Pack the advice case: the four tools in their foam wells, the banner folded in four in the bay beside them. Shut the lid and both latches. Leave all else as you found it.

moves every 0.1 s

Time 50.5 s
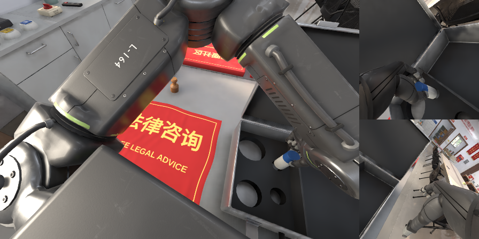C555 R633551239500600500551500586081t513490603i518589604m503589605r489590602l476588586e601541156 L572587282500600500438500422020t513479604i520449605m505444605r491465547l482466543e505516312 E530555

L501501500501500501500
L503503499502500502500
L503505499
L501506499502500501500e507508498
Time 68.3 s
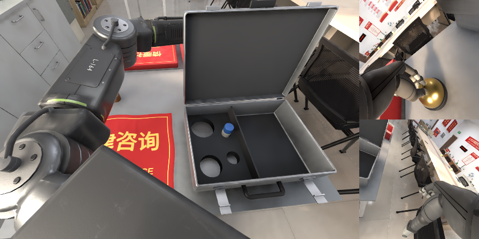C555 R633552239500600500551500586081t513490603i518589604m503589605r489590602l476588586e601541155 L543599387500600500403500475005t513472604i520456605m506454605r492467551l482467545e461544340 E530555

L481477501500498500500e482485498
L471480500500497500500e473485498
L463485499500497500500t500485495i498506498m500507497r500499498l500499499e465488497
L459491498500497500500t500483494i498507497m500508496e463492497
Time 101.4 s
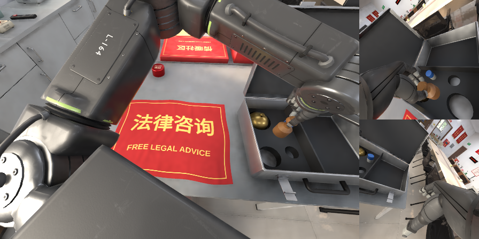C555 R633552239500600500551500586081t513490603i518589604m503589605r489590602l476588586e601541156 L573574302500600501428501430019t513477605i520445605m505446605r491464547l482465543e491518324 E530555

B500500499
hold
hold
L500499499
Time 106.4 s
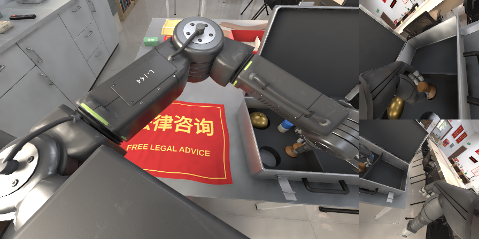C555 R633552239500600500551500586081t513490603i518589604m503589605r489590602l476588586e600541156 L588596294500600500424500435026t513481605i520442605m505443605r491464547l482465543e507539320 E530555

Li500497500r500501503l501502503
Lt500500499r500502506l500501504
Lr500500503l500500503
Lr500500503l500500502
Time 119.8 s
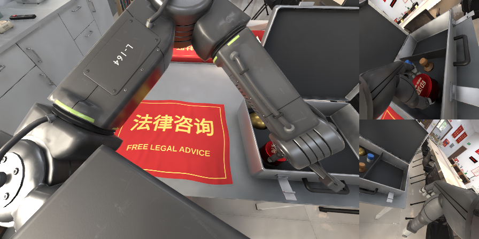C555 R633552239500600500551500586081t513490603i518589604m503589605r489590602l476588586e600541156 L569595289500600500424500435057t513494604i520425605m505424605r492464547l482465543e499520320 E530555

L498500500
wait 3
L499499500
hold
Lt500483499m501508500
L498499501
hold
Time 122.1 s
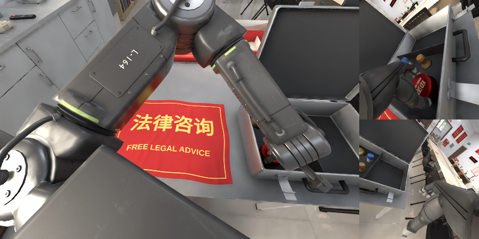C555 R633552239500600500551500586081t513490603i518589604m503589605r489590602l476588586e600541156 L569600290500600500424500435057t512493605i520425605m505423605r492464547l482465543e500524321 E530555

L499507499e502513504
L499507499e502511503
L499507500
L499507500
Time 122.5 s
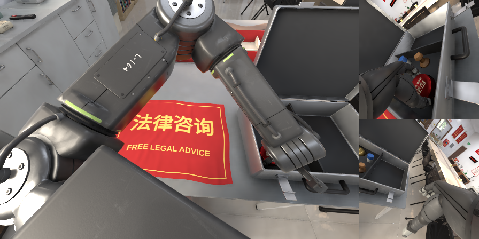C555 R633552239500600500551500586081t513490603i518589604m503589605r489590602l476588586e600541156 L569603289500600500424500435057t512494605i520425605m505423605r492464547l482465543e501527322 E530555

L499507499
L499499500
hold
L499499500
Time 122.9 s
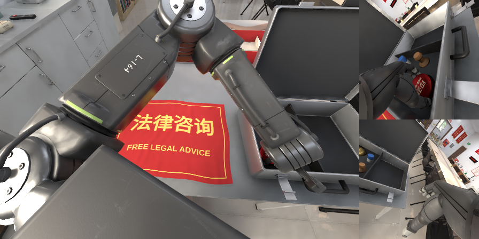C555 R633552239500600500551500586081t513490603i518589604m503589605r489590602l476588586e601541156 L569603290500600500424500435057t512494605i520425605m505424606r492464547l482465543e501528322 E530555

hold
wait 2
Lt501485498i499508500m500507499
Lt500493500i500503500m500503500
Lt500501500i500499500m500499500
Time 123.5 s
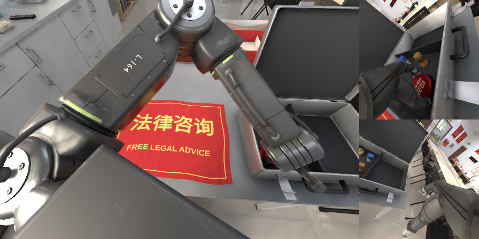C555 R633552239500600500551500586081t513490603i518589604m503589605r489590602l476588586e601541156 L569603290500600500424500435057t512494604i520425605m505424605r492464547l482465543e501528322 E530555

hold
Lt500501500i500498500m500498500
Lt500502500i500498500m500497500
Lt500503500i500496500m500495500
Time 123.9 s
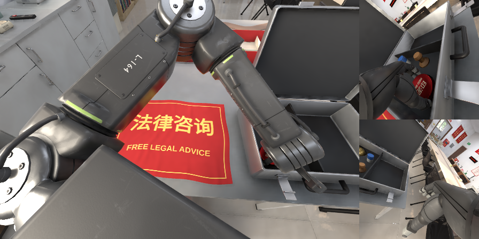C555 R633552239500600500551500586081t513490603i518589604m503589605r489590602l476588586e601541156 L569603289500600500424500435061t512497605i521423605m505423605r492464547l482465543e501528322 E530555

Lt500505500m500493500r500500501l500500501
Lm500492500r500502505l501502505
Lm500492500r500501504l500501503
Lm500492499
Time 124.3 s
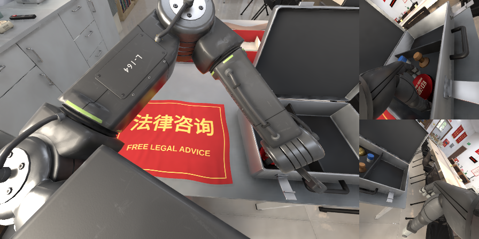C555 R633552239500600500551500586081t513490603i518589604m503589605r489590602l476588586e601541156 L569603289500600500424500435069t512501604i520420605m506421606r492466551l482467547e501528322 E530555

Lm499491499r500500502l500500501
hold
Lm499499500
L498499499r500500502l500500501
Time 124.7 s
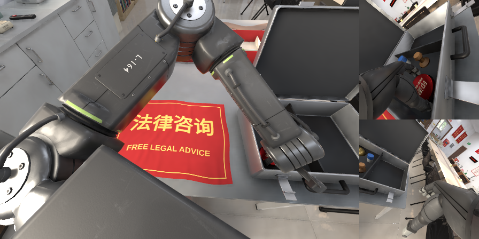C555 R633552239500600500551500586081t513490603i518589604m503589605r489590602l476588586e601541156 L569603290500600500424500435073t512502604i520420605m505413605r492466553l482467548e501528322 E530555

Lm500503501l500500501
Lm500504500l500500501
Lm501504500r500500501l500500501
L499494500
L499486500
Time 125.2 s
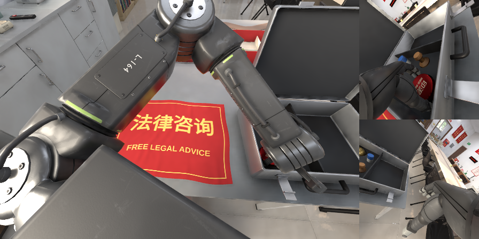C555 R633552239500600500551500586081t513490603i518589604m503589605r489590602l476588586e600541156 L569603289500600500424500435071t512502604i520420605m505418605r492466555l482467549e501528322 E530555

L500475500m500502500l501501501
L500465500e492476496
L499459502e489464491
L497457504500499500500e486463491
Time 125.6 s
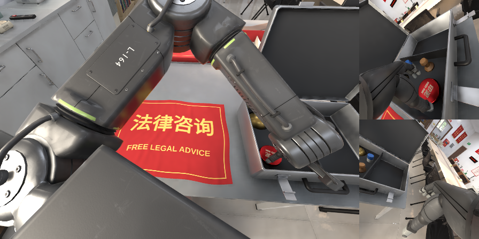C555 R633552239500600500551500586081t513490603i518589604m503589605r489590602l476588586e600541156 L569594290500600500424500435070t512502604i520420605m506420605r492466555l482468550e498521321 E530555

L493457506500498500500e481468495
L487459509e477475500
L485465510500498500500e477481502
L485473508
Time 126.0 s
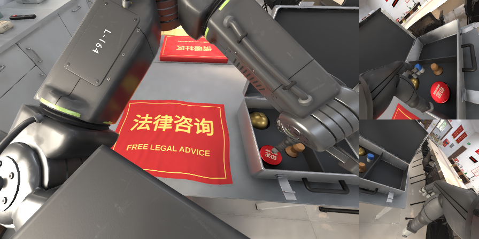C555 R633552239500600500551500586081t513490603i518589604m503589605r489590602l476588586e601541156 L567581292500600500425500434070t512502604i520420605m506420605r492466555l482468550e491512321 E530555

L489483505500499500500
hold
hold
hold
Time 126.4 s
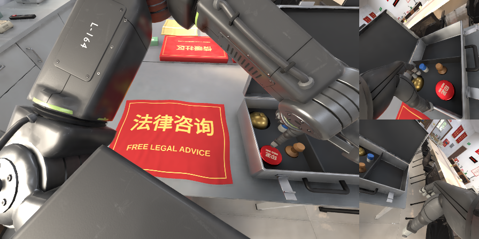C555 R633552239500600500551500586081t513490603i518589604m503589605r489590602l476588586e601541156 L564577294500600500426500433070t512502604i520420605m506420605r492466555l482468550e488510321 E530555

hold
B499500502
B493500510
B483499525
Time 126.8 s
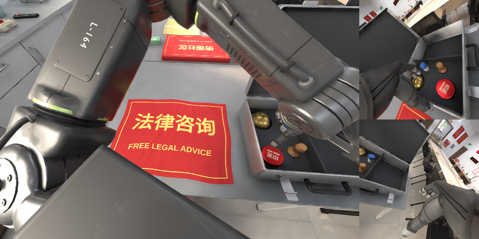C555 R633552239499600500551501586081t513490603i518589604m503589605r489590602l476588586e600541155 L564577293500600500426500433070t512502604i520420605m506420605r492466555l482468550e489510321 E530555

B473498540
B464497553
B458497562
B454496569
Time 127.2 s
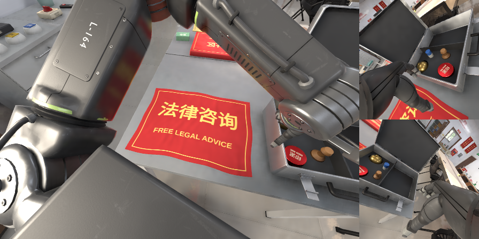C555 R633552239500600500551500586081t513490603i518589604m503589605r489590602l476588586e600541155 L564576293500600500426500433070t512502604i520420605m506420605r492466555l482468550e492510323 E530555

B452496571
B453496570
B456496565
B462497556
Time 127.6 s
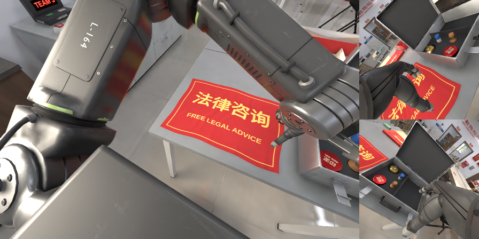C555 R633552239500600500551500586081t513490603i518589604m503589605r489590602l476588586e601541155 L564577294500600500426500433070t512502604i520420605m506420605r492466555l482468550e492510323 E530555

B470498544
B480498530
B491499514
hold
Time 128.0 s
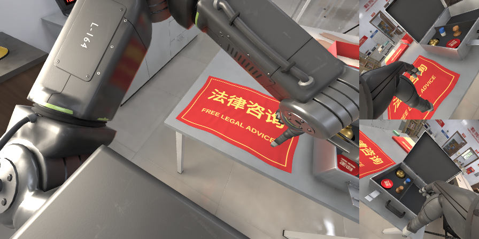C555 R633552239500600500551500586081t513490603i518589604m503589605r489590602l476588586e601541157 L564577294500600500426500433070t512502604i520420605m506420605r492466555l482468550e489510322 E530555

hold
hold
hold
hold
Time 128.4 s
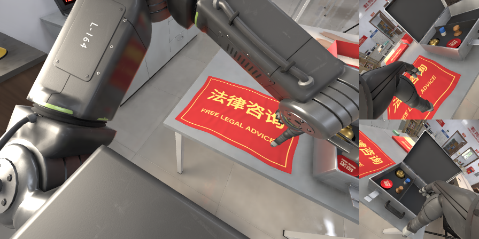C555 R633552239500600500551500586081t513490603i518589604m503589605r489590602l476588586e601541156 L564577294500600500426500433070t512502604i520420605m506420605r492466555l482468550e488510321 E530555

hold
hold
hold
R498496499 L498496500
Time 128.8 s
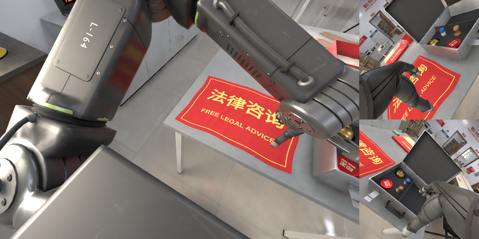C555 R633552239500600500551500586081t513490603i518589604m503589605r489590602l476588586e601541156 L564577294500600500426500433070t512502604i520420605m506420605r492466555l482468550e488510321 E530555

R498490499e500491500 L498490499e501491500
R498482499e500483500 L499482499e501483500
R499474500e501475501 L499474499e501475500
R499467500e502472502 L499468500e500471499
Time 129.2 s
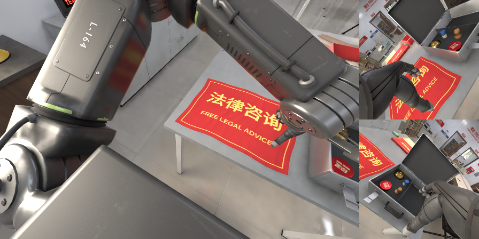C555 R633551239500600500551500586081t513490603i518589604m503589605r489590602l476588586e601543156 L564576293500600500426500433070t512502604i520420605m506420605r492466555l482468550e488511321 E530555

R499465500e503471503 L499465500e499470499
R498467500e502472502 L498467500e499471499
R498471500e500473500 L498471500e500473500
R498472499e500473500 L498473499e501473500
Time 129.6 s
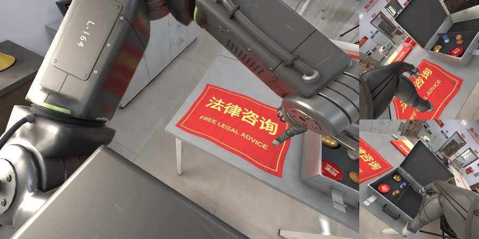C555 R633550239500600500551500586081t513490603i518589604m503589605r489590602l476588586e601542156 L564575294500600500426500433070t512502604i520420605m506420605r492466555l482468550e487510321 E530555

R499471499e500472500 L499472499e501472500
R499471499e500471500 L499472499e502472500
R498470500e500470500 L499471500e501471500
R498470500e500470500 L499470500e501471500
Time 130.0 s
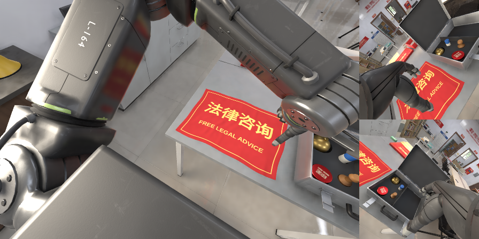C555 R633550239500600500551500586081t513490603i518589604m503589605r489590602l476588586e601543156 L564575294500600500426500433070t512502604i520420605m506420605r492466555l482468550e487510321 E530555

R498470500e500470500 L498471500e501471500
R498475500e498470498 L498475500e502473500
R499482499e497476497 L498482499e503479500
hold
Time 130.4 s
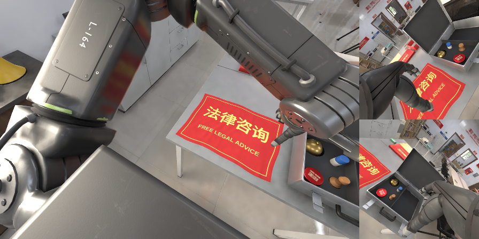C555 R633552239500600500551500586081t513490603i518589604m503589605r489590602l476588586e601542156 L564576294500600500426500433070t512502604i520420605m506420605r492466555l482468550e488510321 E530555

R499495499
L499498500
hold
hold
hold
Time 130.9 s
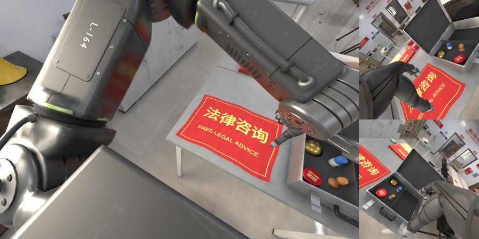C555 R633552239500600500551500586081t513490603i518589604m503589605r489590602l476588586e600541156 L564577294500600500426500433070t512502604i520420605m506420605r492466555l482468550e488510321 E530555

E498500
E483497
E455492
R498499500 E424487
